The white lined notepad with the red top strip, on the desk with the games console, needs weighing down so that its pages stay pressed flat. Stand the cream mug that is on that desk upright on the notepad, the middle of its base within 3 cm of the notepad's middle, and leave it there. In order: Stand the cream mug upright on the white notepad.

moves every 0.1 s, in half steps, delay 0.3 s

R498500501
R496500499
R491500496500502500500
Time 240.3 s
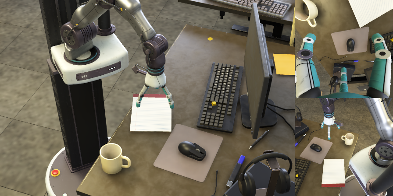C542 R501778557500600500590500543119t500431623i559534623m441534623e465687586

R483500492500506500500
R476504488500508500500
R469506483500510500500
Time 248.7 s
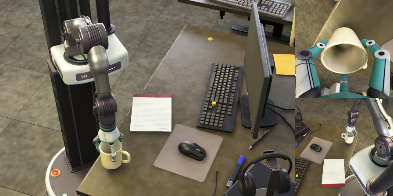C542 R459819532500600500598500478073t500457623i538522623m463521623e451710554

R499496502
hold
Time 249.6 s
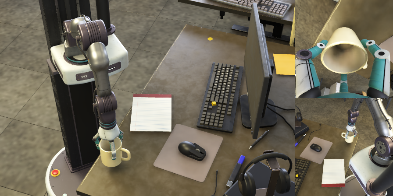C542 R460817533500600500598500478073t500457623i538522623m463521623e451708556

R521488532
R522486536
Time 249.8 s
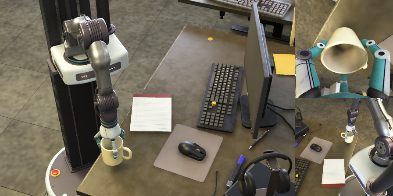C542 R461816534500600500598500478073t500457623i538522623m463521623e452707556

R525486541
R527488547
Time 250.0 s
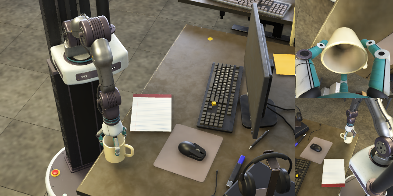C542 R463815537500600500598500478073t500457623i538522623m463521623e453706558

R528488551
R528488553
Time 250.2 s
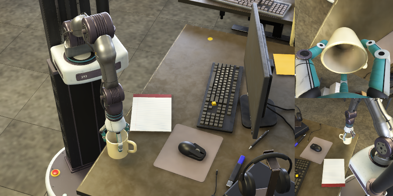C542 R466814541500600500598500478073t500457623i538522623m463521623e455704560

R529488557
R528490561
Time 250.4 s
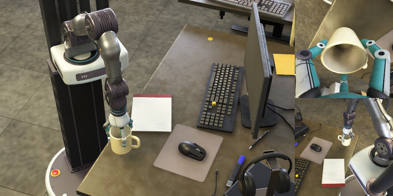C542 R469813546500600500598500478073t500457623i538522623m463521623e458703563

R531490564
R532494566
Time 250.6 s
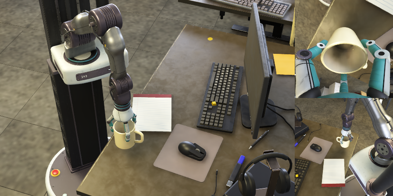C542 R473812552500600500598500478073t500457623i538522623m463521623e461701566

R532496566
R530496567
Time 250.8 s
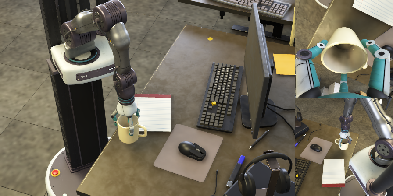C542 R476811558500600500598500478073t500457623i538522623m463521623e465699570

R528496567
R528498567
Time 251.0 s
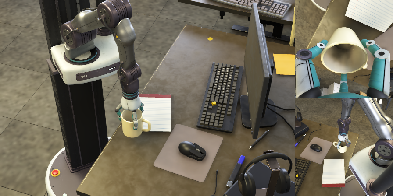C542 R480811565500600500598500478073t500457623i538522623m463521623e468698574

R530500567
R530502567
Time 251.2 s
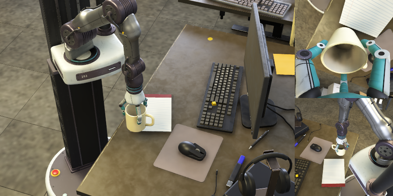C542 R483810573500600500598500478073t500457623i538522623m463521623e472697579

R527504565
R524506560
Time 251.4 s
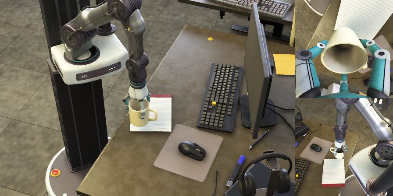C542 R486810580500600500598500478073t500457623i538522623m463521623e476697584

R523508556
R521510550
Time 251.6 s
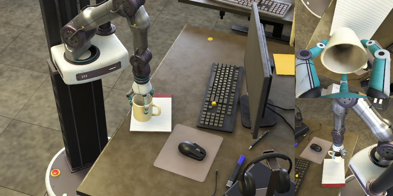C542 R489811587500600500598500478073t500457623i538522623m463521623e480697590

R518512545
R514514540
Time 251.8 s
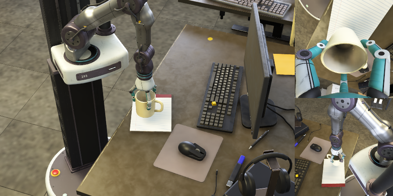C542 R492812593500600500598500478073t500457623i538522623m463521623e483698595

R510516532
R507516525
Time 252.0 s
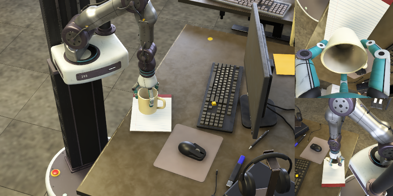C542 R494813599500600500598500478073t500457623i538522623m463521623e485699600

R503514518
R501510510
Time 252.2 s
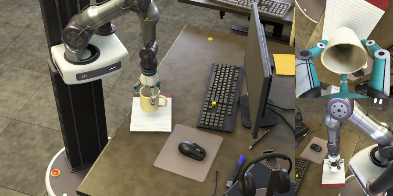C542 R496815603500600500598500478073t500457623i538522623m463521623e487701603

R502506506
R501502502
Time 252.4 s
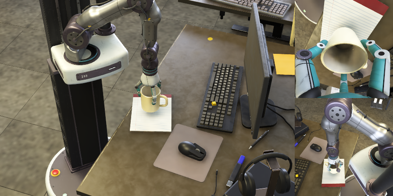C542 R497817605500600500598500478073t500457623i538522623m463521623e489703606

hold
hold
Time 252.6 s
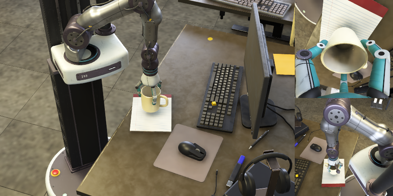C542 R497818606500600500598500478073t500457623i538522623m463521623e490704607

hold
hold
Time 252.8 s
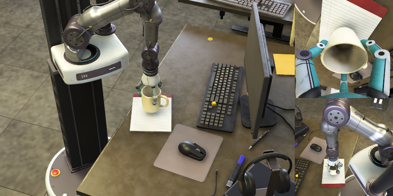C542 R497819607500600500598500478073t500457623i538522623m463521623e491705607

R498500499
R499504498
R499508498
R499510498
R500512500
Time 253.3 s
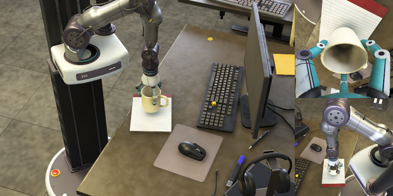C542 R497819607500600500598500478073t500457623i538522623m463521623e491705607

R500512500
R498512501
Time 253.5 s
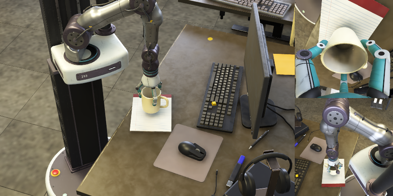C542 R497820606500600500598500478073t500457623i538522623m463521623e492706607

R498510499
R498508499
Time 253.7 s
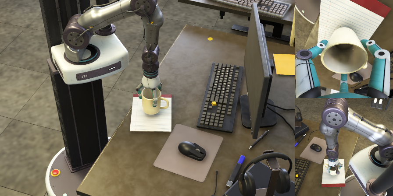C542 R497822606500600500598500478073t500457623i538522623m463521623e492707607

R500506500
R500504500
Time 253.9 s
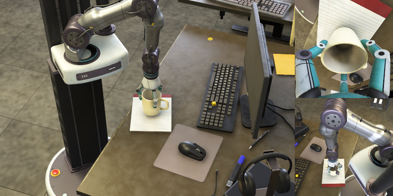C542 R497823606500600500598500478073t500457623i538522623m463521623e493709607

hold
R498500499
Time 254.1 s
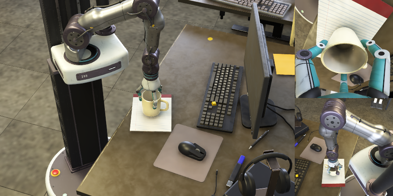C542 R497824606500600500598500478073t500457623i538522623m463521623e494710607

hold
R498500501i469483491m531484490
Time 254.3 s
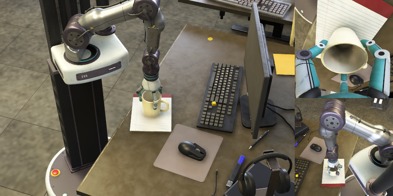C542 R498825606500600500598500478073t500457623i538522623m463521623e494711607

Rm531484490
Rm531484490
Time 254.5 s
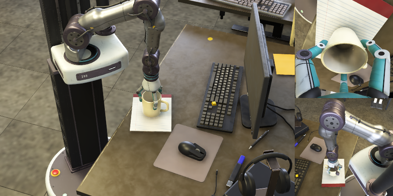C542 R498825606500600500598500478073t500457623i538522623m463521623e494711607

R498498499m531484490
R498500499t500518497i476487495m524487494
Rt500506499i492495499m508496499
Rt500499500i501500500m499500500
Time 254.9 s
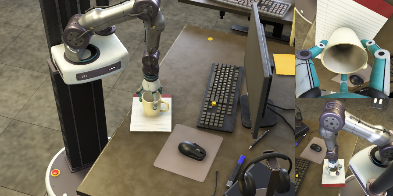C542 R498825606500600500598500478073t500457623i538522623m463521623e495711607

Rt500497500i503502500m497501500
Rt500495500i504502500m496502500
Rt500483500i514508500m485509500
Rt500479501i519511500m479512500
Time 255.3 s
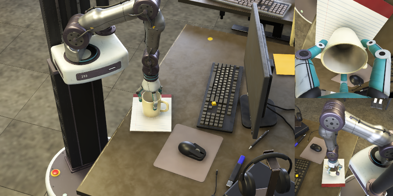C542 R498826606500600500598500478075t500456623i539523623m462522623e495711607

Ri515509500m483510500
Rt500493500m492505499
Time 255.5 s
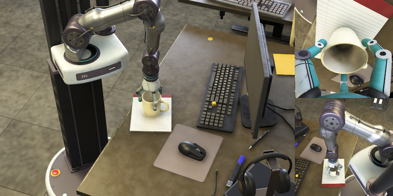C542 R498826606500600500598500478080t500453623i541524623m461523623e495711607

Rt500497500
Rt500498499
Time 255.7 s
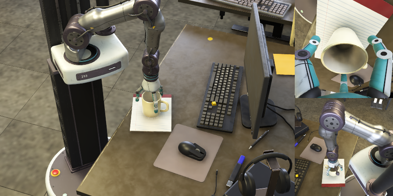C542 R498826606500600500598500478115t500436624i556532624m444532624e495711607

hold
hold
